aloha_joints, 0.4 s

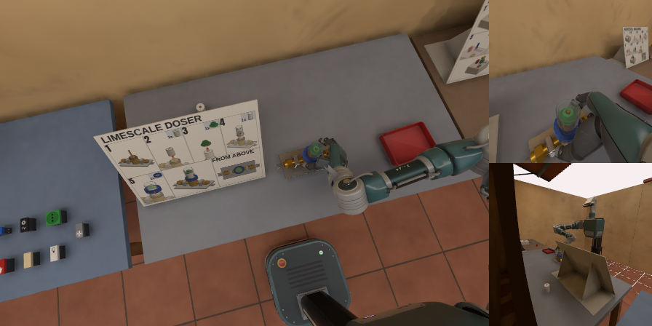R joints 80 30 -106 123 26 -95 159, 505 -12 82, 41 36 -84, 65 -76 -1, 73, tips 15 3 125, 24 91 125, 7 90 126, -10 40 66, -22 39 59. Torso joints 712. Base. Camera 324 248 832, 27 -5 -96, -24 -97 -1
[1.397, 0.529, -1.849, 2.142, 0.462, -1.663, 2.782, 0.76, 0.015, 0.003, 0.125, 0.024, 0.091, 0.125, 0.007, 0.090, 0.126, -0.010, 0.040, 0.066, -0.022, 0.039, 0.059, 0.712, 0.000, 0.000, 0.000]

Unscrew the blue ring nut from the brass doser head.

[1.394, 0.523, -1.852, 2.139, 0.453, -1.666, 2.788, 0.69, 0.015, 0.007, 0.125, 0.024, 0.087, 0.125, 0.007, 0.086, 0.126, -0.010, 0.040, 0.066, -0.021, 0.039, 0.060, 0.712, 0.000, 0.000, 0.000]
